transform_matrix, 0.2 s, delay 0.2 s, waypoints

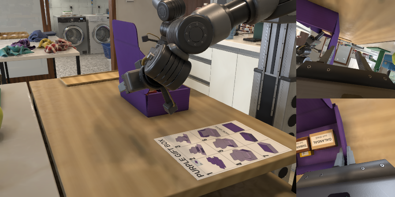R 501 -72 53, 47 2 -88, 5 -100 0, 9. L 673 214 130, 0 -91 -42, 99 5 -11, 66. Base. Camera 939 903 351, -38 -86 -33, -91 41 0
right matrix: 0.880 0.048 0.473 0.501 0.041 -0.999 0.024 -0.072 0.474 -0.002 -0.881 0.053; gripper: 0.009
left matrix: -0.119 0.993 -0.003 0.673 0.418 0.047 -0.907 0.214 -0.901 -0.109 -0.421 0.130; gripper: 0.066
base: 0.000 0.000 0.000

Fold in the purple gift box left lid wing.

right matrix: 0.884 0.047 0.464 0.502 0.043 -0.999 0.020 -0.072 0.465 0.002 -0.885 0.045; gripper: 0.000
left matrix: -0.123 0.992 0.004 0.673 0.417 0.056 -0.907 0.215 -0.900 -0.110 -0.421 0.130
